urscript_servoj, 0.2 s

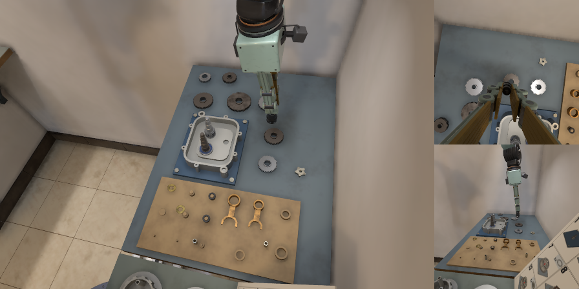R joints 32 42 98 -13 35 68, 713 -483 143, 1 -15 -99, -100 0 -1, 17. Torso joints 155. Camera 213 -510 733, 50 20 -84, 23 -97 -10
servoj([0.5663, 0.7395, 1.7153, -0.2184, 0.6039, 1.1814])
rq_move(230)
set_torso([0.155])

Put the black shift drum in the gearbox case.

servoj([0.5390, 0.6963, 1.8142, -0.2236, 0.5718, 1.2192])
rq_move(243)
